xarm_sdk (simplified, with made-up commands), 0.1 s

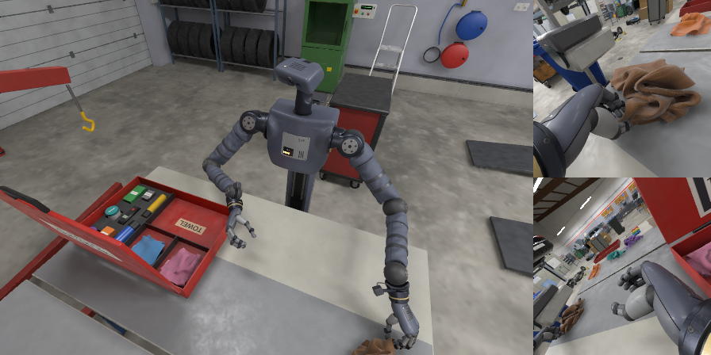R 537 -37 181, 33 91 -26, 94 -34 0, 35, tips 15 22 124, 21 72 126, 4 72 126, -12 72 122, -28 74 109. L 616 525 26, 35 -12 -93, -64 -75 -14, 13, tips 15 -32 124, 21 -61 125, 4 -59 126, -13 -60 122, -28 -61 110. Base. Camera 1011 228 982, -69 -28 -67, -38 92 1
right.set_servo_cartesian([537.3, -37.0, 180.7, 179.3, -74.9, 70.7])
right.set_gripper_position(308)
right.move_thumb(15.2, 22.1, 124.4)
right.move_index(21.3, 71.8, 125.8)
right.move_middle(3.8, 71.9, 125.7)
right.move_ring(-12.4, 72.2, 121.6)
right.move_little(-27.8, 74.3, 109.3)
left.set_servo_cartesian([616.4, 524.6, 26.0, -171.3, -19.8, -43.4])
left.set_gripper_position(112)
left.move_thumb(15.3, -32.1, 124.0)
left.move_index(21.1, -60.5, 125.3)
left.move_middle(3.9, -59.0, 125.6)
left.move_ring(-12.6, -59.8, 121.5)
left.move_little(-27.6, -61.1, 109.7)
base.move(0.0, 0.0, 0.0)

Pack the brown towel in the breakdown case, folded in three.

right.set_servo_cartesian([537.3, -37.0, 180.7, 178.9, -74.8, 71.1])
right.move_thumb(15.3, 21.8, 124.4)
right.move_index(21.3, 71.9, 125.8)
right.move_middle(3.8, 72.0, 125.6)
right.move_little(-27.7, 73.7, 109.3)
left.set_servo_cartesian([616.4, 524.7, 26.0, -171.3, -19.8, -43.4])
left.set_gripper_position(48)
left.move_thumb(15.3, -35.1, 124.0)
left.move_index(21.1, -55.5, 125.3)
left.move_middle(3.9, -53.0, 125.6)
left.move_ring(-12.6, -54.8, 121.5)
left.move_little(-27.6, -55.1, 108.7)
